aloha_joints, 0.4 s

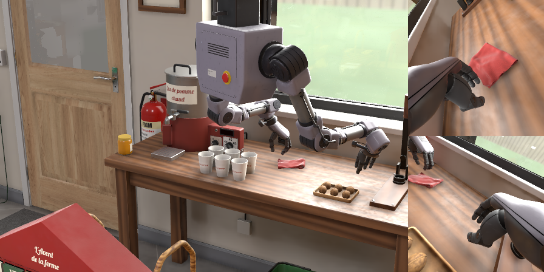R joints 25 -5 65 37 -66 -44, 576 -93 882, -7 28 -96, 75 65 13, 32, tips 15 23 124, 23 70 125, 5 70 125, -13 70 121, -33 71 109. L joints 14 14 76 34 -70 -58, 509 341 848, -2 18 -98, -66 74 15, 32, tips 15 -23 124, 23 -71 126, 5 -70 125, -11 -41 66, -27 -37 60. Torso joints 597. Base. Camera -1339 -1726 1850, 54 78 -32, 82 -57 -1
[0.248, 0.251, 1.330, 0.594, -1.216, -1.004, 0.34, 0.015, -0.023, 0.124, 0.023, -0.071, 0.126, 0.005, -0.070, 0.125, -0.011, -0.041, 0.066, -0.027, -0.037, 0.060, 0.435, -0.088, 1.139, 0.641, -1.147, -0.770, 0.33, 0.015, 0.023, 0.124, 0.023, 0.070, 0.125, 0.005, 0.070, 0.125, -0.013, 0.070, 0.121, -0.033, 0.071, 0.109, 0.597, 0.000, 0.000, 0.000]

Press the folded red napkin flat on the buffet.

[0.393, 0.244, 1.175, 0.742, -1.267, -0.992, 0.33, 0.015, -0.023, 0.124, 0.022, -0.071, 0.126, 0.005, -0.070, 0.125, -0.012, -0.040, 0.065, -0.027, -0.037, 0.060, 0.433, -0.089, 1.141, 0.640, -1.148, -0.770, 0.33, 0.015, 0.024, 0.124, 0.022, 0.070, 0.125, 0.005, 0.070, 0.125, -0.012, 0.070, 0.121, -0.033, 0.071, 0.109, 0.597, 0.000, 0.000, 0.000]
